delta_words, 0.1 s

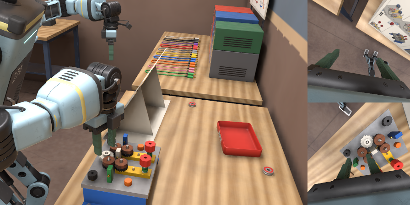R -110 496 701, 0 100 0, 58 0 81, 44. L -179 446 1393, 0 100 0, 12 0 -99, 110. Base. Camera 654, 2 45 89, 100 -6 0

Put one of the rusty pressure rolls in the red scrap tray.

R right 36 away 43 ccw 12 L right 0 B500500500
